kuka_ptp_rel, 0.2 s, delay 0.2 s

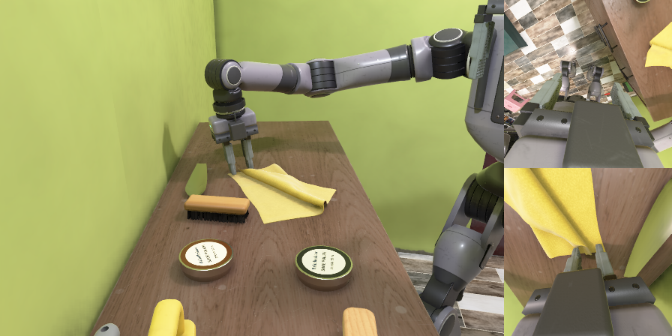R joints 65 58 -49 64 73 -108 -64, 467 -505 20, -13 6 -99, 89 -44 -14, 30. L joints 130 2 -98 70 -51 97 -112, 403 -16 271, 0 0 -100, 0 -100 0, 94. Torso joints 262. Camera 1029 138 373, -63 -68 -39, -73 69 -2

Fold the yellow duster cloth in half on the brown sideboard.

R: PTP_REL {A1 1.15, A2 1.02, A3 0.80, A4 2.76, A5 -0.01, A6 -1.17, A7 1.48}
L: PTP_REL {A1 0.04, A2 0.10, A3 0.02, A4 0.16, A5 0.01, A6 -0.04, A7 0.06}
